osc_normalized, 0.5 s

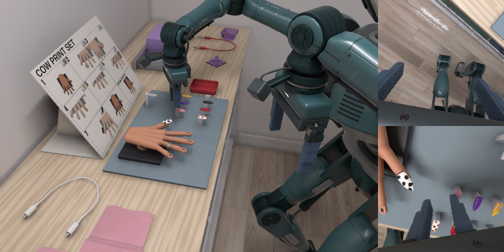R 501 -237 100, 0 0 -100, 11 -99 0, 28. L 367 218 277, 0 0 -100, 0 -100 0, 110. Base. Camera 635 644 666, -16 -78 -60, -98 19 1

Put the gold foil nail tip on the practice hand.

[-0.034, -0.046, -0.002, 0.002, -0.003, -0.066, 0.49, 0.000, 0.000, 0.000, 0.000, 0.000, 0.000, -1.00, 0.000, 0.000, 0.000]
